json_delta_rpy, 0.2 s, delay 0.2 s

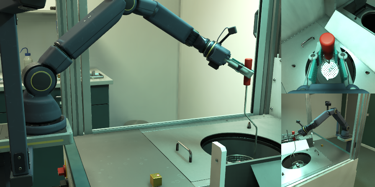R 776 -18 266, 67 -56 -49, -64 -77 -1, 22. Camera 107 -867 425, 31 92 -22, 95 -32 0

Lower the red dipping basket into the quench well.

{"arm": {"position": {"x": 0.4, "y": -1.1, "z": -17.0}, "rotation": {"roll": -0.3, "pitch": 0.4, "yaw": 0.0}, "grip": 0.00}}
